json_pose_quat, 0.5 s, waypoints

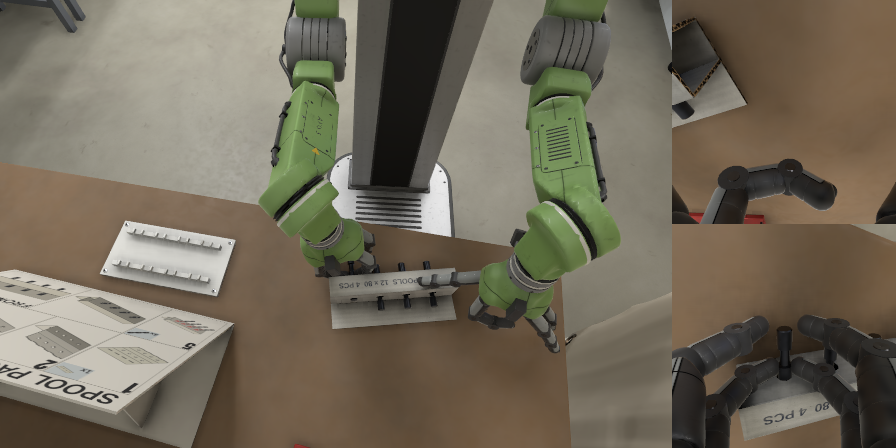R 471 -123 33, -7 26 -96, -14 96 26, 20, tips 19 -18 146, 18 18 146, -18 12 146, -18 -12 145. L 553 98 36, 16 -9 -98, 25 97 -5, 126, tips 18 99 131, 18 -111 121, -18 22 97, -18 103 128. Base. Camera 730 -121 692, -45 -4 -89, -7 100 -1
{"right": {"position": [0.471, -0.123, 0.033], "rotation": [0.024, 0.072, -0.988, -0.131], "gripper": 0.020, "thumb": [0.019, -0.018, 0.146], "index": [0.018, 0.018, 0.146], "middle": [-0.018, 0.012, 0.146], "ring": [-0.018, -0.012, 0.145]}, "left": {"position": [0.553, 0.098, 0.036], "rotation": [0.085, 0.122, 0.988, -0.034], "gripper": 0.126, "thumb": [0.018, 0.099, 0.131], "index": [0.018, -0.111, 0.121], "middle": [-0.018, 0.022, 0.097], "ring": [-0.018, 0.103, 0.128]}, "base": [0.000, 0.000, 0.000]}

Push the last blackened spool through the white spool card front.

{"right": {"gripper": 0.026, "thumb": [0.019, -0.021, 0.147], "index": [0.018, 0.022, 0.147], "middle": [-0.018, 0.015, 0.146], "ring": [-0.018, -0.014, 0.146]}, "left": {"position": [0.551, 0.100, 0.029], "rotation": [0.088, 0.126, 0.988, -0.011], "index": [0.018, -0.094, 0.136], "middle": [-0.018, 0.021, 0.097]}}
